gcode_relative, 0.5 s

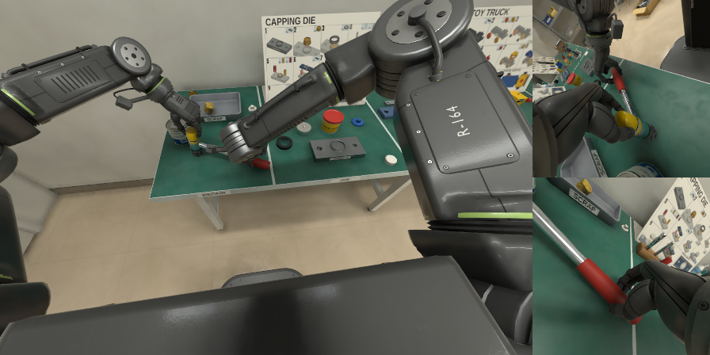R 485 -11 29, 1 0 -100, 94 -35 0, 22, tips 12 21 104, 19 56 105, 5 55 105, -8 35 47, -18 35 43. L 545 156 103, 8 11 -99, 30 95 13, 17, tips 12 -18 105, 12 -57 106, 6 -38 52, -9 -36 47, -18 -35 43. Base. Camera 124 -8 473, 54 -7 -84, -13 -99 0

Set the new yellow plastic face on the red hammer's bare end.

T1 G91 G1 X0.0 Y0.0 Z0.0 A0.0 B0.0 C0.0 S7.4
T2 G91 G1 X0.5 Y-1.7 Z3.8 A0.0 B0.0 C0.0 S1.9
